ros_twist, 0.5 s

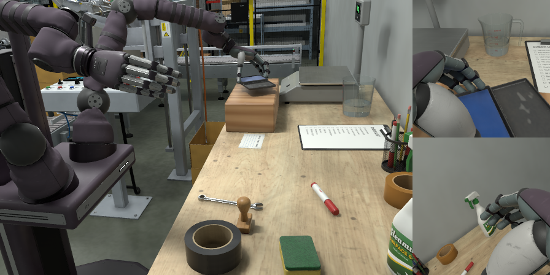R 495 -229 342, 74 52 -42, 62 -77 14, 114, tips 15 -24 137, 21 109 141, 4 109 141, -13 110 136, -28 111 118. L 605 498 163, 30 -42 -86, -88 -48 -8, 102, tips 15 19 139, 21 -94 141, 3 -101 141, -12 -100 136, -28 -101 121. Camera 777 -994 519, -23 90 -37, 97 22 -7

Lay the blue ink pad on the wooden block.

right_twist: {linear: {x: 0.000, y: 0.001, z: 0.000}, angular: {x: 0.00, y: 0.00, z: 0.00}}
right_gripper: {position: 0.114}
right_thumb: {thumb_x: 0.000, thumb_y: 0.000, thumb_z: 0.000}
right_index: {index_x: 0.000, index_y: 0.000, index_z: 0.000}
right_middle: {middle_x: 0.000, middle_y: 0.000, middle_z: 0.000}
right_ring: {ring_x: 0.000, ring_y: 0.000, ring_z: 0.000}
right_little: {little_x: 0.000, little_y: 0.000, little_z: 0.000}
left_twist: {linear: {x: -0.003, y: 0.015, z: -0.017}, angular: {x: 0.00, y: 0.00, z: 0.01}}
left_gripper: {position: 0.087}
left_thumb: {thumb_x: 0.000, thumb_y: 0.002, thumb_z: 0.000}
left_index: {index_x: -0.002, index_y: 0.000, index_z: 0.000}
left_middle: {middle_x: 0.002, middle_y: 0.000, middle_z: 0.000}
left_ring: {ring_x: 0.000, ring_y: 0.000, ring_z: 0.000}
left_little: {little_x: 0.000, little_y: 0.000, little_z: 0.000}
